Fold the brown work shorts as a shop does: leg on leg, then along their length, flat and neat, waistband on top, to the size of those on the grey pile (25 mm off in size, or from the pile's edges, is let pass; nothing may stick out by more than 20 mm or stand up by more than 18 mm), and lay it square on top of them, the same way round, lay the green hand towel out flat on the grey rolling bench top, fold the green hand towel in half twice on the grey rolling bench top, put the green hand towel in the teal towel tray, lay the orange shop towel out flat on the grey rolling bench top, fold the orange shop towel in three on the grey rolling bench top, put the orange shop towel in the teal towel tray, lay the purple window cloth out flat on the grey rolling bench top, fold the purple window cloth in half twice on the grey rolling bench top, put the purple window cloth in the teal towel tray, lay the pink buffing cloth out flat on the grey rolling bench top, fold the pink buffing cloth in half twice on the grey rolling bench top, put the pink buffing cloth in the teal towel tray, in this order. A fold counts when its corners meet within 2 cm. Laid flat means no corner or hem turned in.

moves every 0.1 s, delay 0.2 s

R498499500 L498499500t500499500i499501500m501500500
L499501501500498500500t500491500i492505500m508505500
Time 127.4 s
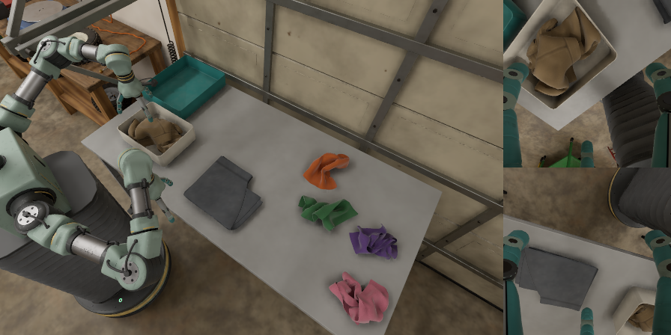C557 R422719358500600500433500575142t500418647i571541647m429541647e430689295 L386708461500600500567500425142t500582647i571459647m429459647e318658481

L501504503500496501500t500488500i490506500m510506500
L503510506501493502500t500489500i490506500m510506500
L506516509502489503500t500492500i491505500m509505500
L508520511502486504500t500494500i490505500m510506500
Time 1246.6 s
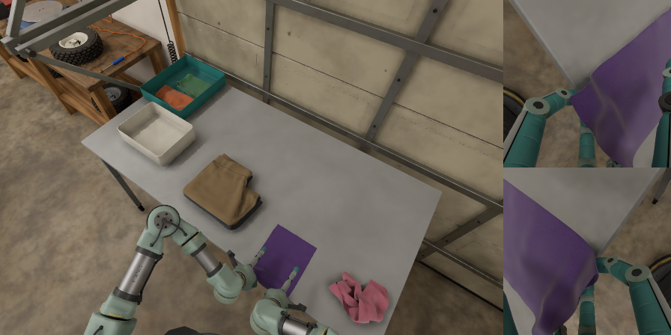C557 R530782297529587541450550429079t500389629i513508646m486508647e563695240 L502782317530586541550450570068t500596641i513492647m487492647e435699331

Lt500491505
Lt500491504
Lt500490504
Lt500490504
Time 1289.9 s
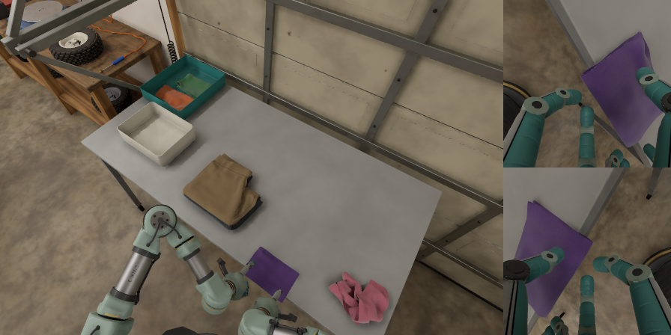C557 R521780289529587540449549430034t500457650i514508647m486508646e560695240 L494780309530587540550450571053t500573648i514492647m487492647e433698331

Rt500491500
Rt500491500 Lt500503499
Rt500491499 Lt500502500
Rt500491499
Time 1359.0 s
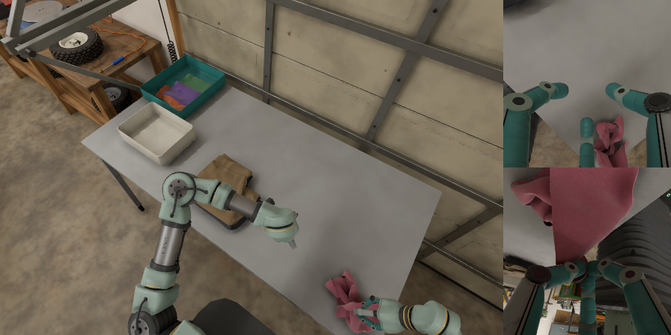C557 R588751280444581519451486414000t500491645i506503644m495505644e613698198 L532735340519594528555466576052t500534647i529483647m471483646e453672344

hold
hold
hold
hold
hold
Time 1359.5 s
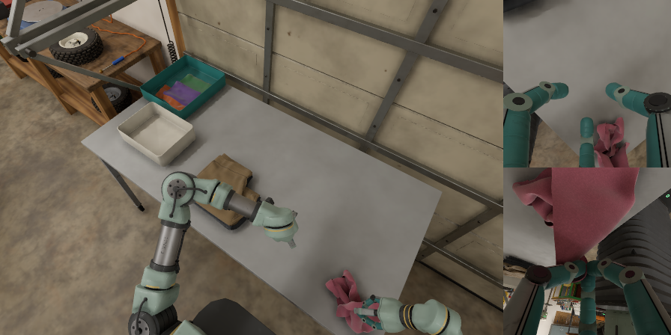C557 R588751280445581519450486414000t500491645i506503644m495505644e613697199 L531735340519594528555466576052t500534647i529483647m471483646e453672344

R498494499e501496503 L498495500e501500503
R498487499e501489503 L498488500e501493503
R498478500e501481503 L498478500e501484502
R499472500e500476504 L498471499e501477500
R499470500e500475504 L499470499e501475499
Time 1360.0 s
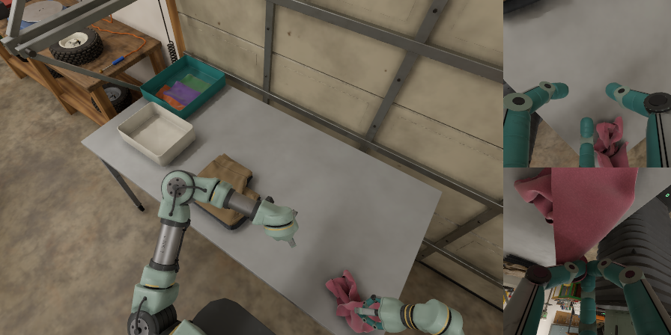C557 R588747280445581519450486414000t500491645i506503644m495505644e613694198 L531732340519594528555466576052t500534647i529483647m471483646e453670345

R499472499e500476504 L499473499e501476500
R498474499e500476504 L499476500e502477501
R498475499e500476504 L499475500e501477501
R498475500e500476504 L498475500e501478501
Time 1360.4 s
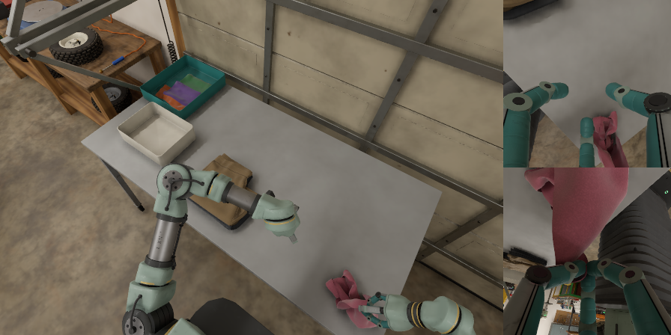C557 R588738280445581519450486414000t500491645i506503644m495505644e613687199 L531723340519594528555466576052t500534647i529483647m471483646e453662344

R498476500e500477504 L498476499e501479501
R498477500e501478504 L498477499e501479501
R499481500e501479504 L499482500e502481502
R499489499 L499489500
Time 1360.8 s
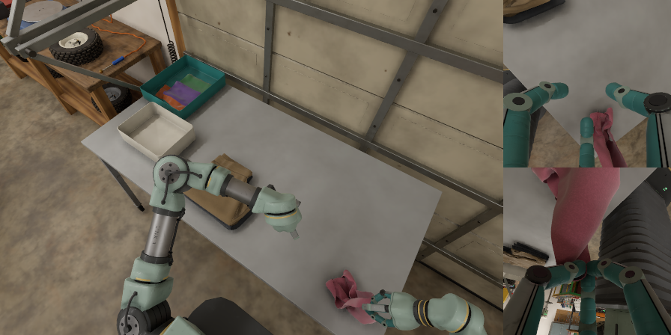C557 R588728280445581519450486414000t500491645i506503644m495505644e613676199 L531713340519594528555466576052t500534647i529483647m471483646e452652344

hold
hold
R498498500
hold
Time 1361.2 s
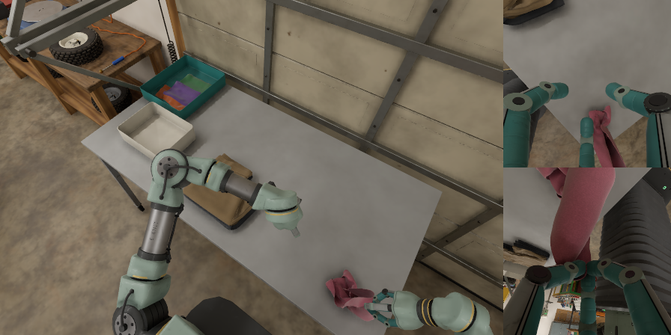C557 R588726280445581519450486414000t500491645i506503644m495505644e613673198 L532711340519594528555467576052t500534647i529483647m471483646e453648345

hold
hold
hold
hold
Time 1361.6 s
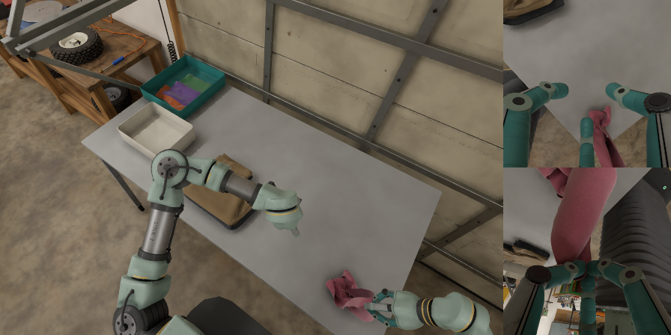C557 R588726280445581519450486414000t500491645i506503644m495505644e613673198 L531711340519594528555466576052t500534647i529483647m471483646e453648345

hold
hold
hold
hold
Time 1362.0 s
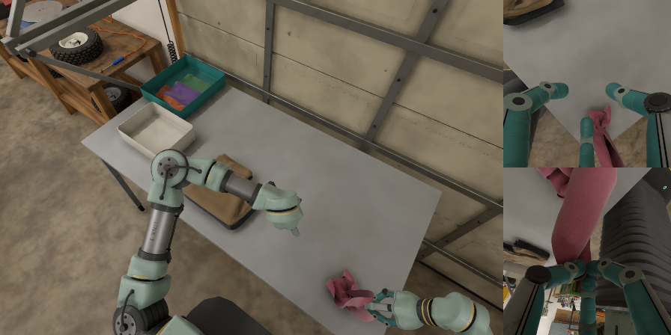C557 R588726280445581519450486414000t500491645i506503644m495505644e613673198 L532711340519594528555466576052t500534647i529483647m471483646e453648345

hold
R498497501 L498499500
R497494504500500498500 L496499501500500499500
R496489510501501496500 L494500502
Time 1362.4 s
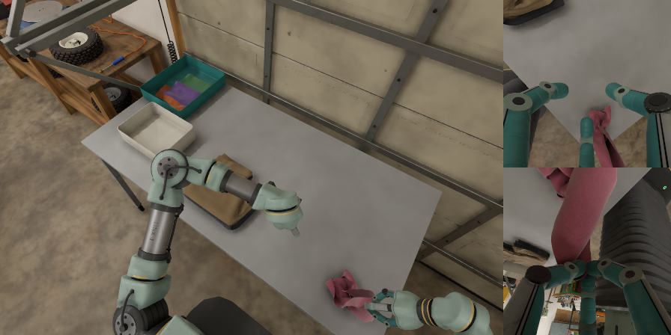C557 R588726280445581519450486414000t500491645i506503644m495505644e613673199 L532711340519594528555466576052t500534647i529483647m471483646e453648345

R496481517501502493500 L491501503
R497475522501502490500 L489501504501500499500
R497470526502502488500 L487501506
R496468529502503487500 L486500507502500499500
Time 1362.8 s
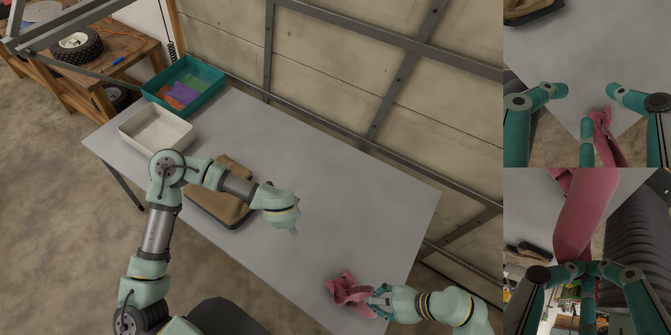C557 R587721285451585520448491415000t500491645i506503644m495505644e612669203 L529711341520594528555466576052t500534647i529483647m471483646e450649346

R495467531503503486500 L487501508
R494467532502503486500 L487502508501499499500
R494468532502503486500 L487503507501500499500
R494468531502503486500 L487503507501500498500
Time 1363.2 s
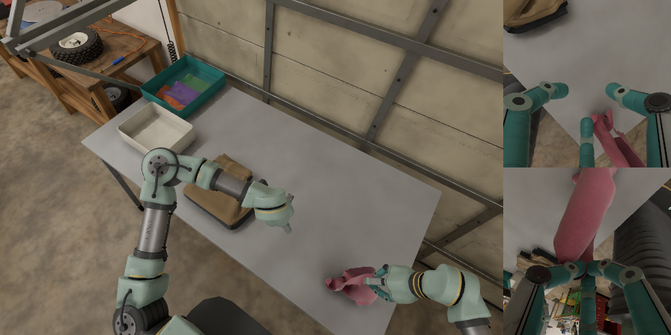C557 R587711295465591524445501416000t500491645i506503644m495504644e609661209 L526712344521593529554464576052t500534647i529483647m471483646e446649346

R494469531503503486500e481469529 L487502507
R493469531503503486500 L486501507501500499500
R493469532503503486500 L486501506502500499500
R494469532503504486500 L486503506
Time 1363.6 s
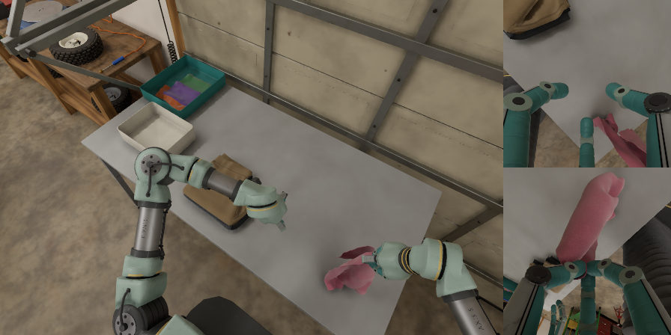C557 R585699308484595528443514419000t500491645i506503644m495504644e601647221 L521713347523593530554462575052t500534647i529483647m471483646e440651348

R494468531502503486500 L486503506
R494467530502503486500 L486502507501500499500
R493468530502503486500 L486501507
R493469529503503486500 L487501507502500499500
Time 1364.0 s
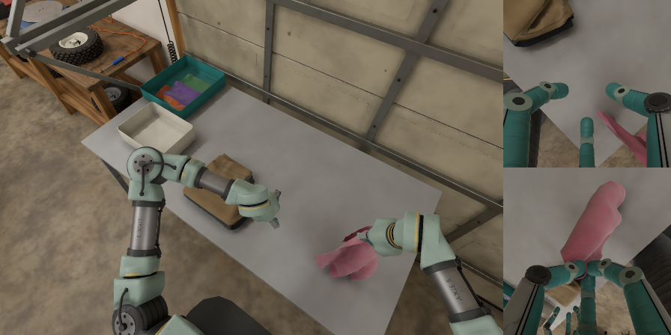C557 R584688320502595531444526422000t500491645i506503644m495504644e591638232 L516715350523592532553460575052t500534647i529483647m471483646e434653349

R494472527503503487500 L488501506
R496474524503503488500 L490500506501500499500
R498479519502502491500 L492500504
R499483514501502493500 L494500502501500499500
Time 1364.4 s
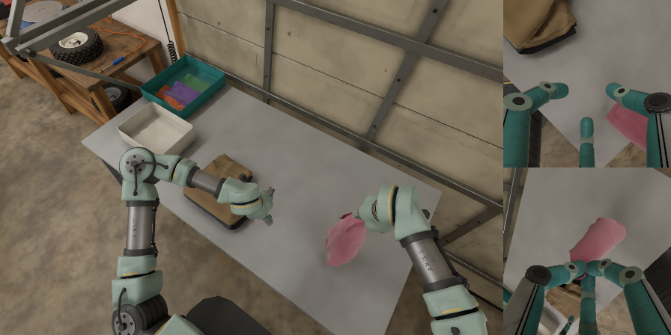C557 R582678331519592533446538425000t500491645i506503644m495504644e580631241 L511715353524591533553459574052t500534647i529483647m471483646e429654349

R500489507501501496500 L496500500
hold
hold
hold
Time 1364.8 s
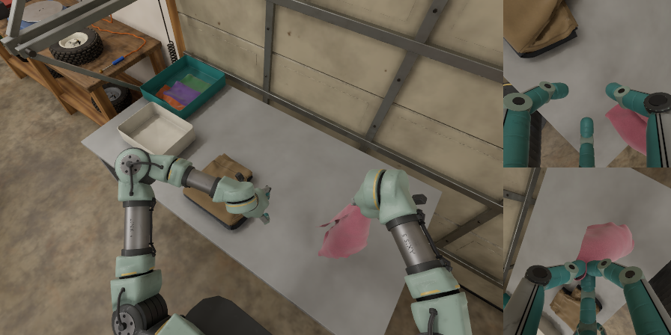C557 R582673335525591534447542426000t500491645i506503644m495504644e575629245 L510716354525591534552457574052t500534647i529483647m471483646e427655350

R500499498
hold
hold
hold
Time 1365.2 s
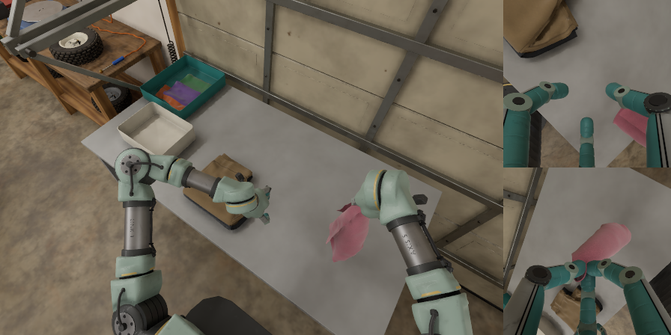C557 R582673335525591534447542426000t500491645i506503644m495504644e575629245 L510716354525591534552458574052t500534647i529483647m471483646e427655350

hold
R501500497 L501499498
hold
L501499498
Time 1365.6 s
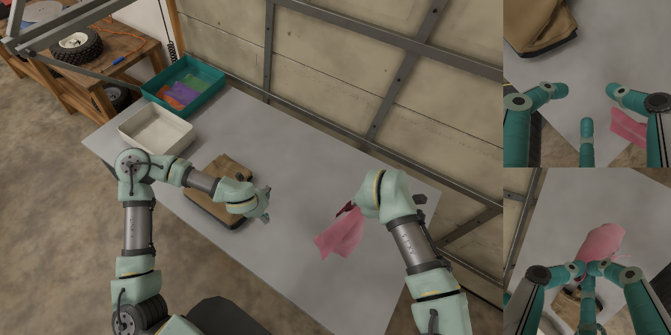C557 R582673335525591534447542426000t500491645i506503644m495504644e575629245 L510716354525591534552458574052t500534647i529483647m471483646e427655350

hold
hold
hold
hold
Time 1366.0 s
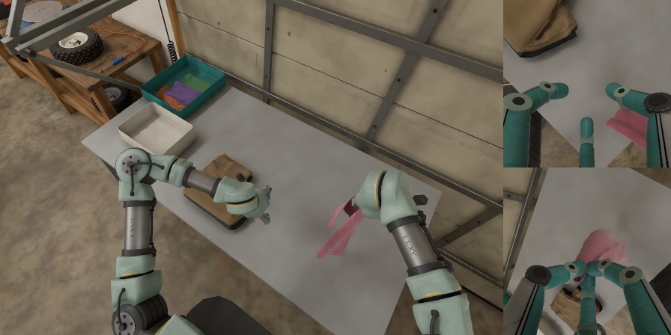C557 R582674335525591534447542426000t500491645i506503644m495504644e576629245 L510716353525591534552458574052t500534647i529483647m471483646e427655350

hold
hold
hold
hold
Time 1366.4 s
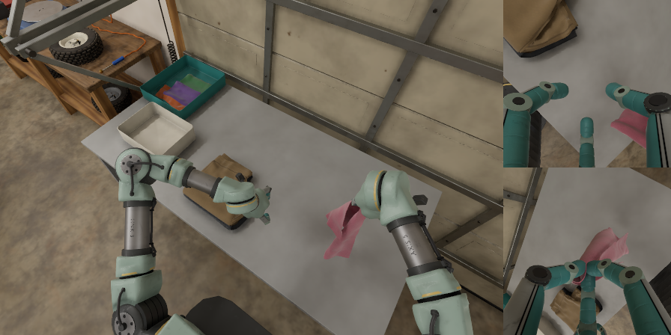C557 R582674335525591534447542426000t500491645i506503644m495504644e576629245 L510716353525591534552458574052t500534647i529483647m471483646e427655350

hold
hold
hold
hold
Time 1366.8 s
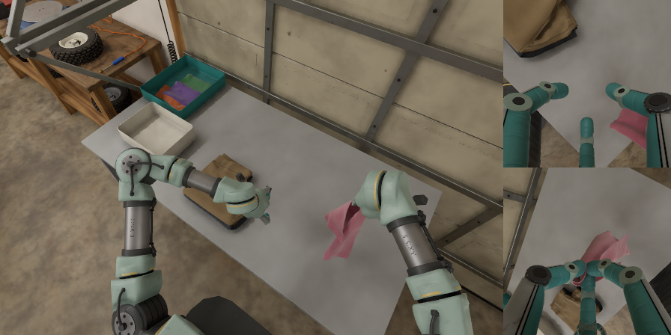C557 R582674335525591534447542426000t500491645i506503644m495504644e576629245 L510716353525591534552458574052t500534647i529483647m471483646e427655350

hold
hold
hold
hold
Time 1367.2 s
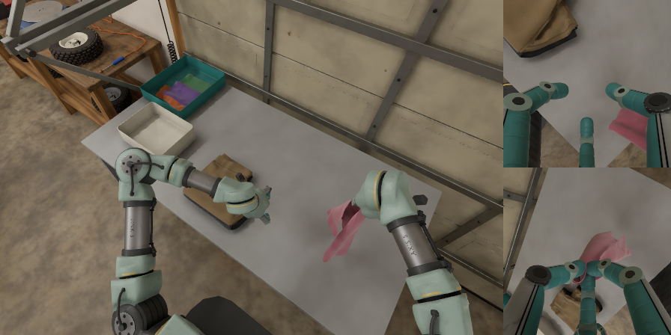C557 R582674335525591534447542426000t500491645i506503644m495504644e576629245 L510716353525591534552458574052t500534647i529483647m471483646e427655350

hold
hold
hold
hold
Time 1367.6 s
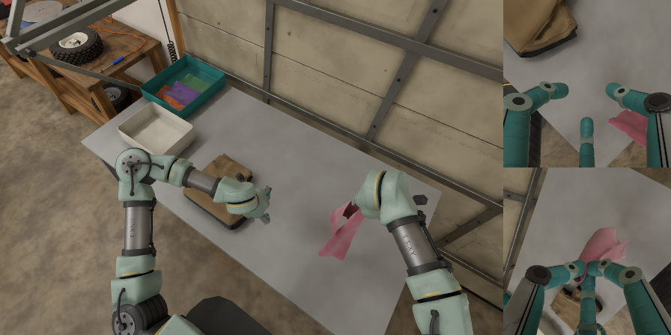C557 R582674335525591534447542426000t500491645i506503644m495504644e576629245 L510716353525591534552458574052t500534647i529483647m471483646e427655350

hold
hold
hold
hold
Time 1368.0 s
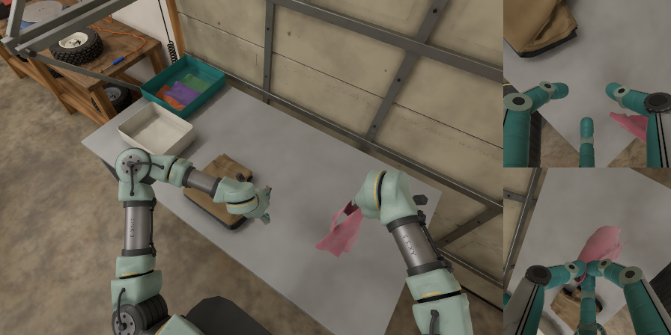C557 R582674335525591534447542426000t500491645i506503644m495504644e576629245 L510716353525591534552458574052t500534647i529483647m471483646e427655350

hold
hold
hold
hold
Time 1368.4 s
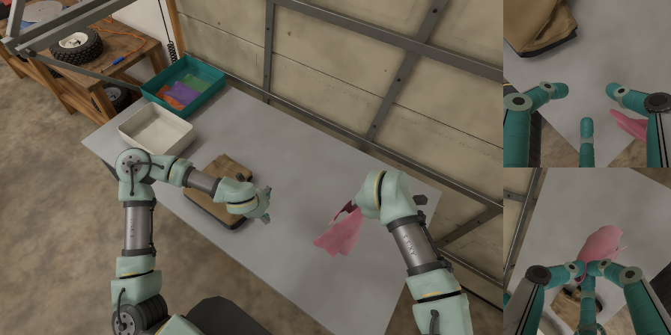C557 R582674335525591534447542426000t500491645i506503644m495504644e576629245 L510716353525591534552458574052t500534647i529483647m471483646e427655350

hold
hold
hold
hold
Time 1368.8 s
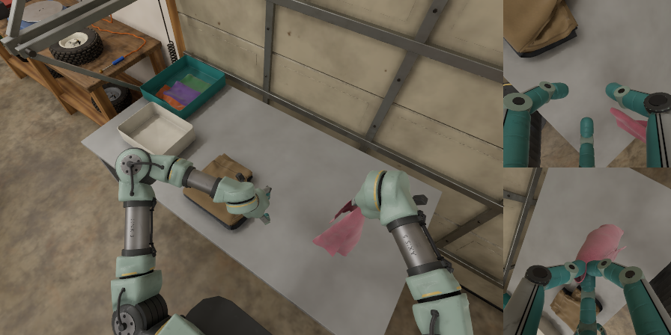C557 R582674335525591534447542426000t500491645i506503644m495504644e576629245 L510716353525591534552458574052t500534647i529483647m471483646e427655350

hold
hold
hold
hold
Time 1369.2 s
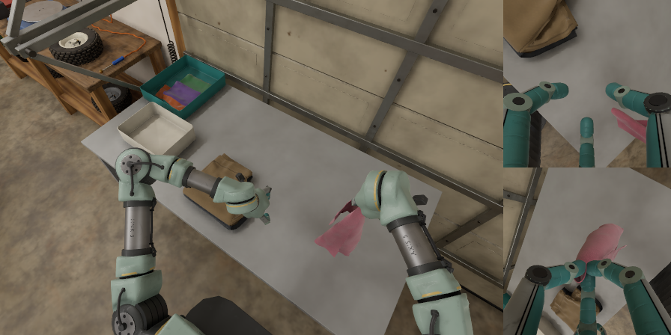C557 R582674335525591534447542426000t500491645i506503644m495504644e576629245 L510716353525591534552458574052t500534647i529483647m471483646e427655350

hold
hold
hold
hold
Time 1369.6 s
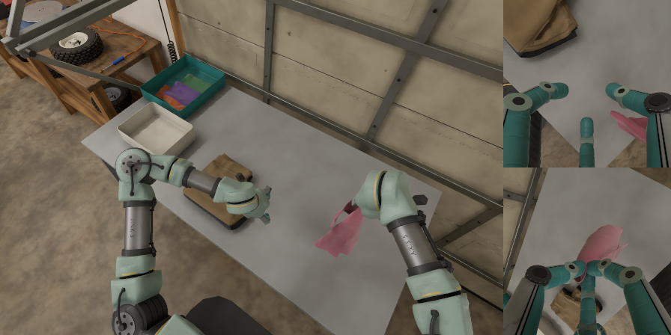C557 R582674335525591534447542426000t500491645i506503644m495504644e576629245 L510716353525591534552458574052t500534647i529483647m471483646e427655350

hold
hold
hold
hold
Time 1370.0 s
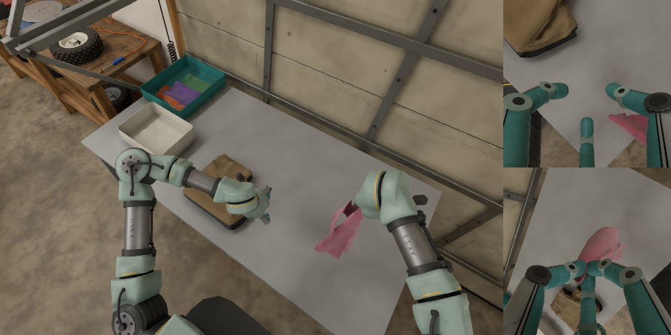C557 R582674335525591534447542426000t500491645i506503644m495504644e576629245 L510716353525591534552458574052t500534647i529483647m471483646e427655350

hold
hold
hold
hold
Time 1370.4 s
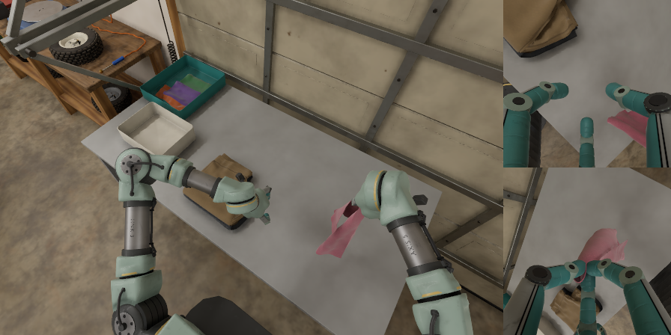C557 R582674335525591534447542426000t500491645i506503644m495504644e576629245 L510716353525591534552458574052t500534647i529483647m471483646e427655350

hold
hold
hold
hold
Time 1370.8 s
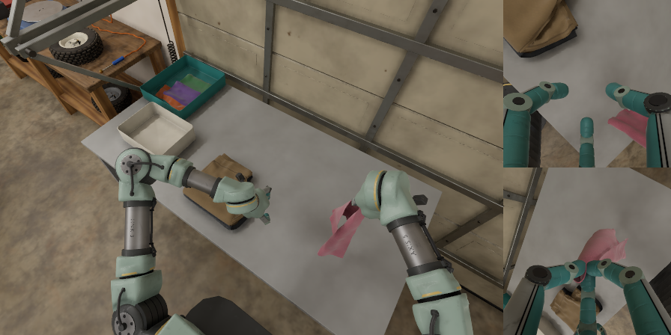C557 R582674335525591534447542426000t500491645i506503644m495504644e576629245 L510716353525591534552458574052t500534647i529483647m471483646e427655350

hold
hold
hold
hold
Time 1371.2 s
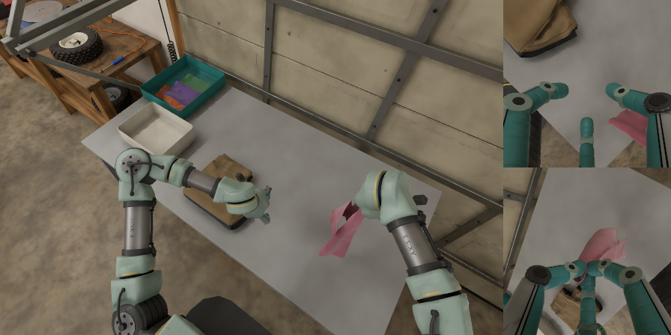C557 R582674335525591534447542426000t500491645i506503644m495504644e576629245 L510716353525591534552458574052t500534647i529483647m471483646e427655350

hold
hold
hold
hold
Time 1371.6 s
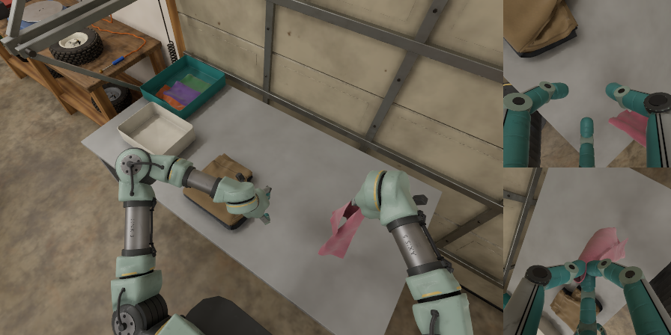C557 R582674335525591534447542426000t500491645i506503644m495504644e576629245 L510716353525591534552458574052t500534647i529483647m471483646e427655350

hold
hold
hold
hold
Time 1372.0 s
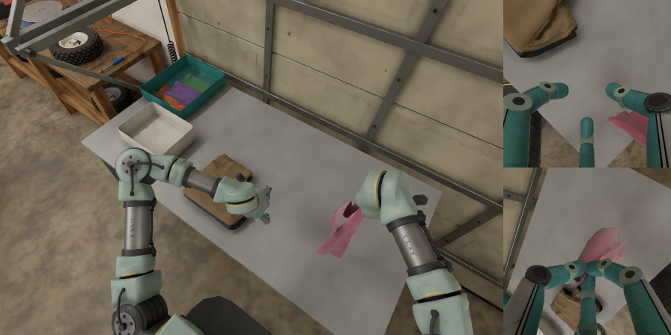C557 R582674335525591534447542426000t500491645i506503644m495504644e576629245 L510716353525591534552458574052t500534647i529483647m471483646e427655350

hold
hold
hold
hold
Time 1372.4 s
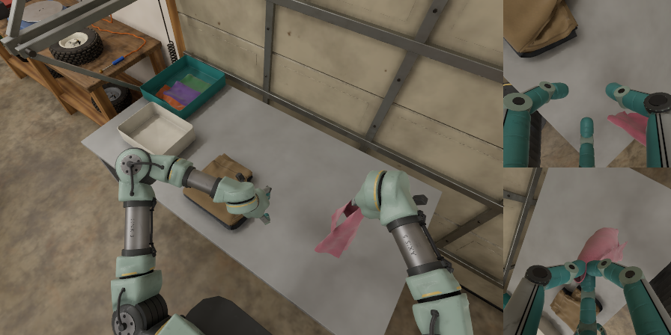C557 R582674335525591534447542426000t500491645i506503644m495504644e576629245 L510716353525591534552458574052t500534647i529483647m471483646e427655350

hold
hold
hold
hold
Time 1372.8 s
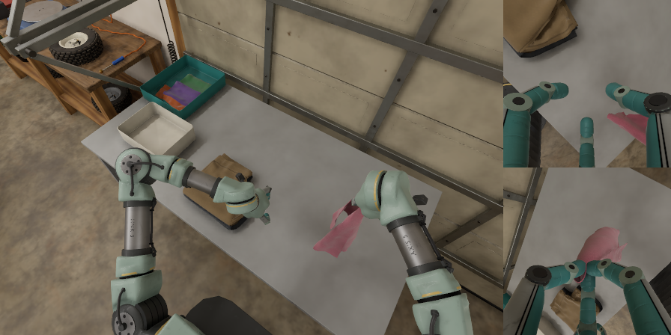C557 R582674335525591534447542426000t500491645i506503644m495504644e576629245 L510716353525591534552458574052t500534647i529483647m471483646e427655350

hold
hold
hold
hold
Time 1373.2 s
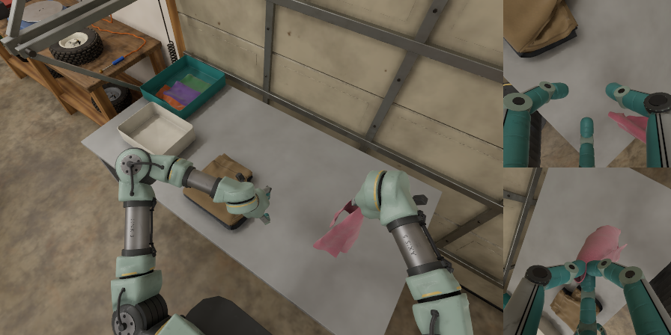C557 R582674335525591534447542426000t500491645i506503644m495504644e576629245 L510716353525591534552458574052t500534647i529483647m471483646e427655350

hold
hold
hold
hold
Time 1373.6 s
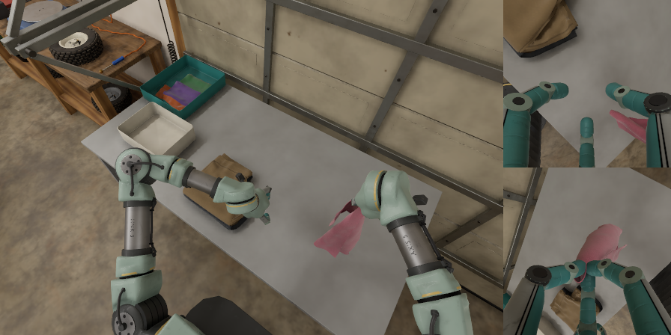C557 R582674335525591534447542426000t500491645i506503644m495504644e576629245 L510716353525591534552458574052t500534647i529483647m471483646e427655350

hold
hold
hold
L504500498500501498500t500498500i498501500m501501500
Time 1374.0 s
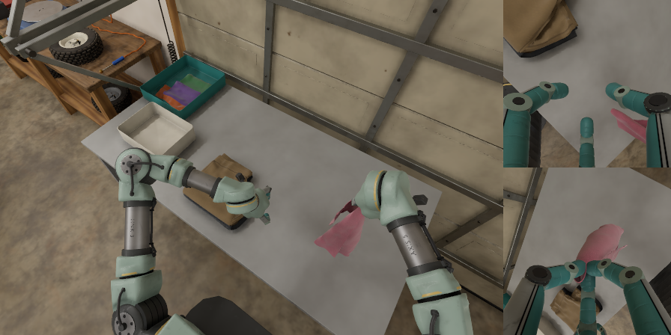C557 R582674335525591534447542426000t500491645i506503644m495504644e576629245 L510716353525591534552458574052t500534647i529483647m471483646e427655350

L508501497500503495500t500496499i496502499m503502499
L515503496500505491500t500498500i498501500m501501500
L520503497500506488500t500496499i496502499m504502499
L524506496500508486500t500501500i501500500m500500501
L527507496500509484500t500501500
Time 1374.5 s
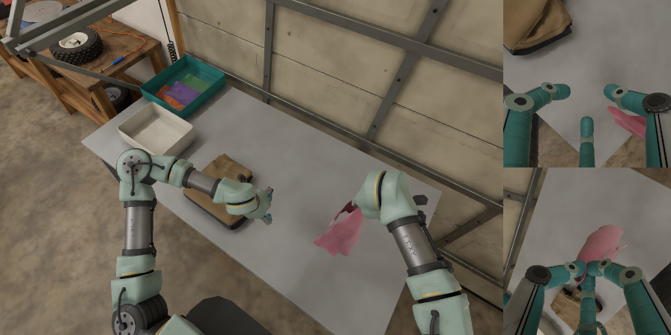C557 R582673335525591534447542426000t500491645i506503644m495504644e576629245 L514717353533588533552454572047t500531647i527484646m473484646e427659351

L528508495500510483500i502499501
L528507496500510483500m499500500
L527507496500510483500e498528507
L528507496500509483500
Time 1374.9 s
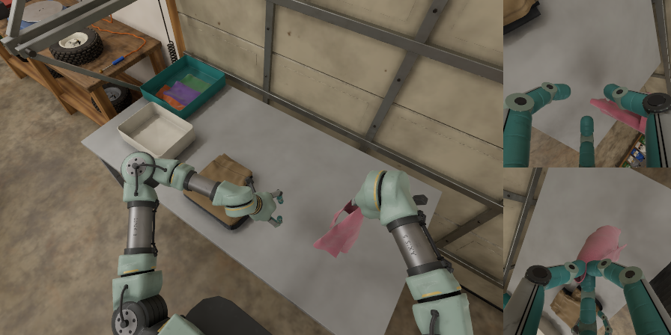C557 R582674335525591534447542426000t500491645i506503644m495504644e576629245 L523719352550581529550445567047t500531646i527484646m473484647e426666354

L529508497500509483500
L529510497500510483500
L528510497500510483500
L527510496500510483500
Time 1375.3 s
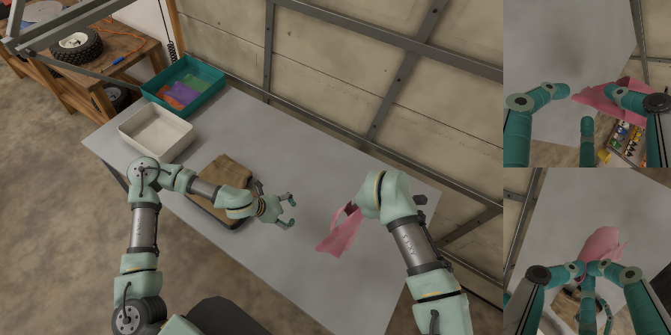C557 R582673335525591534447542426000t500491645i506503644m495504644e576629245 L536722351571567521545434560048t500532646i528484647m473484647e426679357

L525508496500509484500
L523507496500508485500
L519505497500506488500
L514504498500504491500
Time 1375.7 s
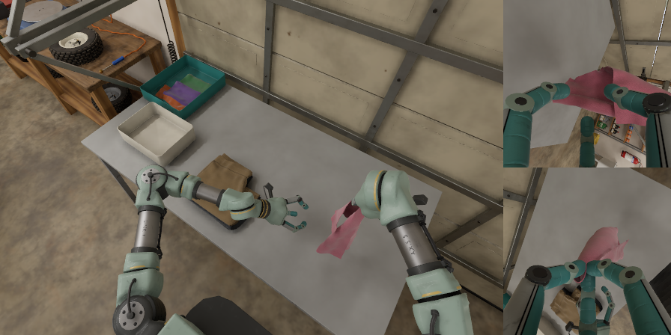C557 R582674335525591534447542426000t500491645i506503644m495504644e576629245 L545726350584553512539426556048t500532646i528484647m473484647e427689358

L508501498500503495500
hold
hold
L500499498
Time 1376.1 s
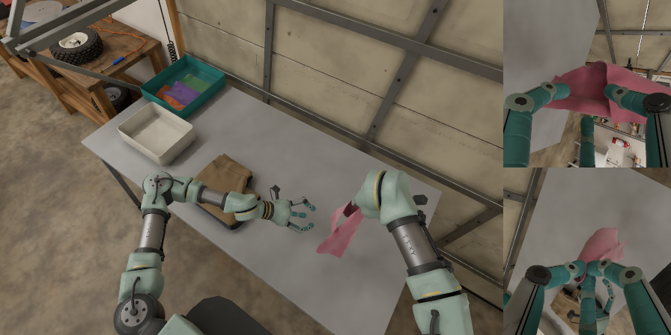C557 R582674335525591534447542426000t500491645i506503644m495504644e576629245 L551727350590543507533422553048t500532646i528484647m473484647e428698358

hold
hold
hold
hold
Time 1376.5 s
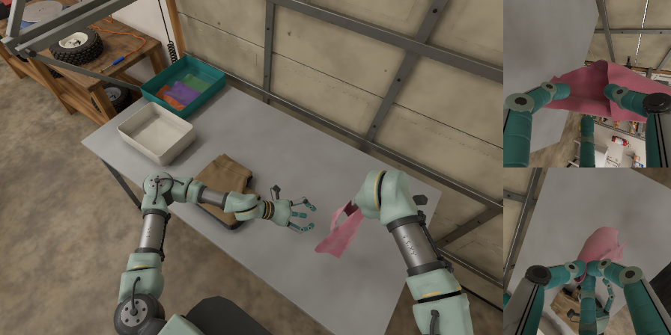C557 R582673335525591534447542426000t500491645i506503644m495504644e576629245 L551727350590542506533422553048t500532646i528484647m473484647e428698358

hold
hold
hold
hold
